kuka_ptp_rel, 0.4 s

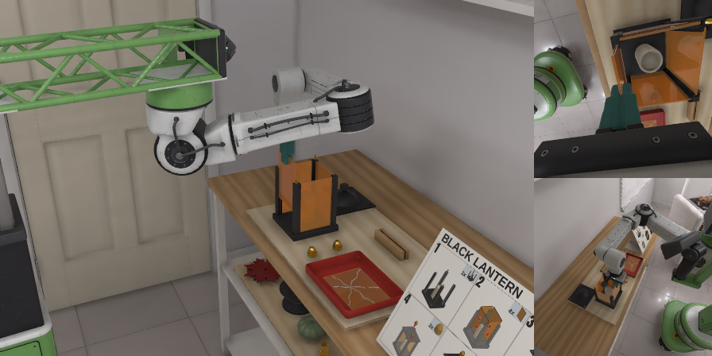R joints 26 100 -94 107 -82 83 -5, 702 203 243, 0 0 -100, 100 -6 0, 3. Torso joints 439. Base. Camera -63 -1167 949, 41 80 -44, 89 -46 -1

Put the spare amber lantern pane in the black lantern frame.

PTP_REL {A1 -0.75, A2 -3.82, A3 -4.71, A4 -0.20, A5 -5.03, A6 -3.36, A7 0.71}
GRIP(0.0)
